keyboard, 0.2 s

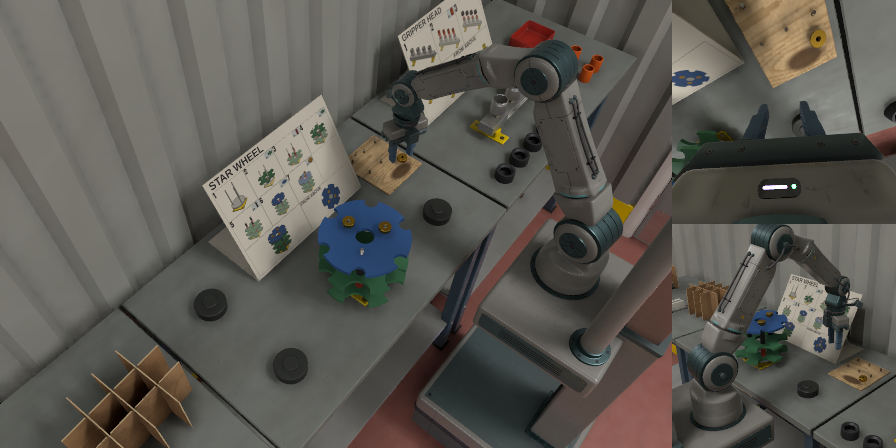R 189 1158 1122, 0 100 0, 88 0 48, 44. Base. Camera 1308, 1 80 61, 100 -1 0

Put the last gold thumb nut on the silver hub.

> d11 f25 w46 q19
